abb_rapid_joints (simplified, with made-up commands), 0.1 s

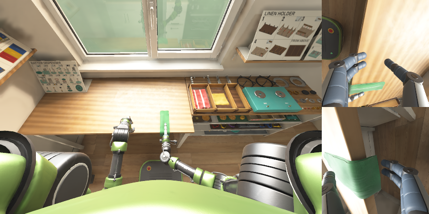R joints -60 -20 87 -91 -59 -69, 383 -37 739, 64 1 -77, -77 2 -64, 101, tips 0 -97 132, 12 21 147, -12 21 146. L joints -2 -29 128 -12 -41 -159, 417 224 878, 33 -3 -94, 92 22 32, 40, tips 0 29 145, 12 -28 147, -12 -28 147. Torso joints 655. Base. Head 0 58. Camera 100 0 1646, 53 0 -85, 0 -100 0
T_ROB_R: MoveAbsJ [-60.1,-19.6,87.2,-91.3,-58.9,-68.9], v10, fine, tool0;
T_ROB_R: g_MoveTo 101.3;
T_ROB_R: Set_thumb [0.0,-97.2,132.2];
T_ROB_R: Set_index [11.5,21.2,146.5];
T_ROB_R: Set_middle [-11.5,21.3,146.3];
T_ROB_L: MoveAbsJ [-1.6,-28.7,127.7,-12.3,-41.1,-158.8], v10, fine, tool0;
T_ROB_L: g_MoveTo 40.4;
T_ROB_L: Set_thumb [0.0,29.4,145.1];
T_ROB_L: Set_index [11.5,-28.3,147.0];
T_ROB_L: Set_middle [-11.5,-27.9,146.8];
Set_torso [654.8];
Set_base [0.0,0.0,0.0];
Set_head [-0.1,58.0];

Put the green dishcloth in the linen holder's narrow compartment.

T_ROB_R: MoveAbsJ [-55.4,-17.9,85.8,-93.1,-54.7,-69.1], v200, fine, tool0;
T_ROB_R: g_MoveTo 101.1;
T_ROB_R: Set_index [11.5,20.9,146.4];
T_ROB_R: Set_middle [-11.5,21.0,146.2];
T_ROB_L: g_MoveTo 40.9;
T_ROB_L: Set_thumb [0.0,29.6,145.1];
T_ROB_L: Set_index [11.5,-28.8,146.9];
T_ROB_L: Set_middle [-11.5,-28.3,146.2];
Set_base [0.1,-0.2,0.0];
